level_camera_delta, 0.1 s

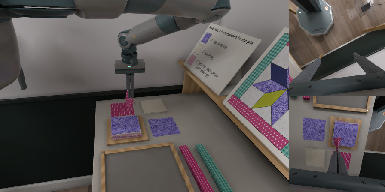R -60 452 778, 0 100 1, -99 0 -14, 2. L -604 405 767, 0 100 0, -99 0 15, 128. Base. Camera 598, 1 51 86, 100 -1 0

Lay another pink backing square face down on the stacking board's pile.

R526501455499498500501 L500500500500500500500 B500500500
